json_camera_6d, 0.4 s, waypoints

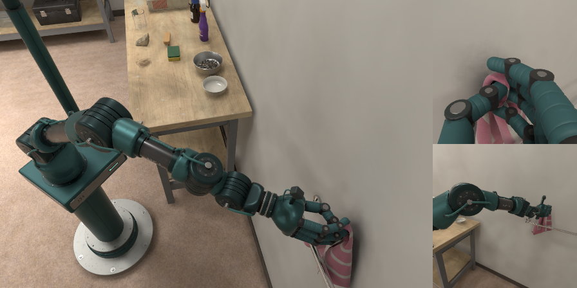R 270 194 650, 93 33 -19, -38 73 -57, 0, tips 0 -6 142, 35 -11 141, 12 5 148, -12 6 147, -35 -11 141. Camera 1799, 0 -61 -79
{"arm": {"position": [0.270, 0.194, 0.650], "rotation": [0.045, -0.596, -0.802, -0.376, 0.733, -0.566], "gripper": 0.000, "thumb": [0.000, -0.006, 0.142], "index": [0.035, -0.011, 0.141], "middle": [0.012, 0.005, 0.148], "ring": [-0.012, 0.006, 0.147], "little": [-0.035, -0.011, 0.141]}}

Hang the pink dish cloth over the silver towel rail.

{"arm": {"position": [0.180, 0.233, 0.666], "rotation": [0.164, -0.555, -0.816, -0.352, 0.739, -0.574], "gripper": 0.000, "thumb": [0.000, 0.016, 0.128], "index": [0.035, -0.012, 0.140], "middle": [0.012, -0.011, 0.140], "ring": [-0.012, -0.007, 0.140], "little": [-0.035, -0.011, 0.141]}}
